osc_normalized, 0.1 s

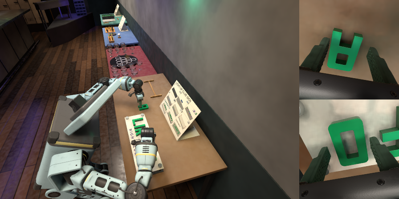R 468 -168 90, -1 0 -100, 0 100 0, 67. L 533 387 59, 0 -1 -100, -6 100 -1, 64. Base. Camera 336 -753 1018, 20 76 -62, 96 -27 -2

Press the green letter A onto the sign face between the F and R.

[0.000, 0.000, 0.000, 0.000, 0.000, 0.000, -0.22, 0.000, 0.000, 0.000, 0.000, 0.000, 0.000, -0.46, 0.000, 0.000, 0.000]
